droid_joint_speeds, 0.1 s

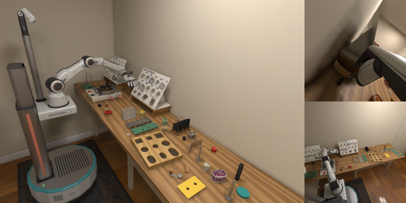R joints -13 57 58 -91 100 87, 800 -65 84, 8 -38 -92, 5 -92 39, 9, tips 21 44 176, 22 88 178, 9 62 106, -14 57 94, -30 55 85. Torso joints 530. Base. Camera -75 -1578 748, 54 73 -41, 82 -58 5

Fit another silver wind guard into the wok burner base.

[0.02, 0.03, -0.01, 0.01, -0.03, 0.02, 0.93, 0.000, 0.000, 0.000, 0.000, 0.000, 0.000, 0.000, 0.000, 0.000, 0.000, 0.000, 0.000, 0.000, 0.000, 0.000, 0.000, 0.000, 0.000, 0.00]
